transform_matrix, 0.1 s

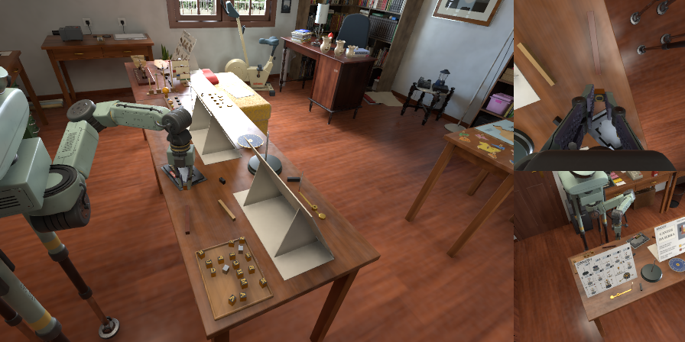R 574 94 112, 0 0 -100, -93 36 0, 17. Base. Camera 457 -680 746, 37 71 -60, 90 -42 6
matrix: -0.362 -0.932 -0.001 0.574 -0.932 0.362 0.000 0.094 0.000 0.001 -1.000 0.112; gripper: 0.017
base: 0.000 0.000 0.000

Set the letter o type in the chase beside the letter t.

matrix: -0.212 -0.977 0.003 0.575 -0.977 0.212 0.008 0.140 -0.008 -0.001 -1.000 0.113; gripper: 0.013
